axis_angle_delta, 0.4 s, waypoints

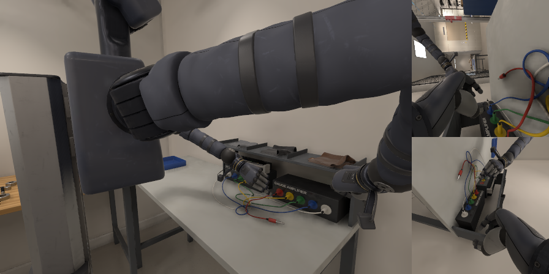R 602 -319 170, 79 0 -62, 0 100 0, 12, tips 14 28 124, 15 66 125, 7 43 74, -10 40 66, -22 39 60. L 559 -41 94, 62 -50 -60, 55 83 -13, 12, tips 15 -28 125, 15 -66 126, 6 -44 74, -10 -40 66, -21 -39 60. Base. Camera -24 -542 432, 51 85 -15, 86 -52 -2

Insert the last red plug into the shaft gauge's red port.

right position: 0.0 0.0 0.0; gripper: 1.2; thumb: 0.0 0.0 0.0; index: 0.0 0.0 0.0; middle: 0.0 0.1 0.0; ring: 0.0 0.0 -0.1; little: 0.0 0.0 0.0
left position: -4.1 -3.0 -2.3; rotation: 0.19 -0.18 -0.97 25.7; gripper: 1.2; thumb: 0.0 0.0 0.0; index: 0.0 0.0 0.0; middle: 0.0 0.0 0.0; ring: 0.0 0.0 0.0; little: 0.0 0.0 -0.1
base: 0.0 0.0 0.0
